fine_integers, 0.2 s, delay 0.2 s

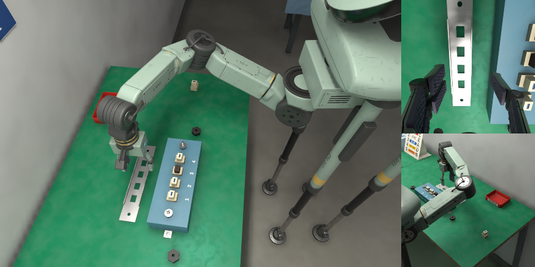R 728 180 113, 0 0 -100, -99 14 0, 67. Base. Camera 528 599 857, 1 -58 -81, -100 1 -2
72833,17984,11327,-20578,23718,-52,6740,0,0,0

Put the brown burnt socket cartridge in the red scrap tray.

64225,17597,13364,-20603,23749,-24,4471,6,-4,-3
